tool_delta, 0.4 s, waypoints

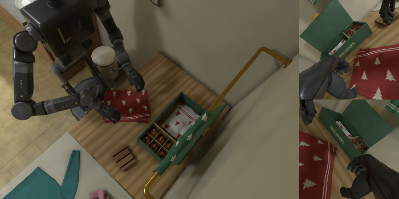R -149 1171 418, 10 99 -7, 94 -12 -33, 51, tips 15 14 124, 21 80 125, 4 80 125, -12 80 122, -27 82 109. L -18 1172 619, 10 99 -7, -65 12 75, 51, tips 15 -14 124, 21 -80 125, 4 -80 125, -13 -80 122, -28 -82 109. Base. Camera 2052, 6 91 41, 100 -7 0

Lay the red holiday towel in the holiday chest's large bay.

R491564517507507450502t500499500i500501500m500502500r500501500l500501500 L525546501490498453502t500501500i500498500m500498500r500499500l501498500 B500500500
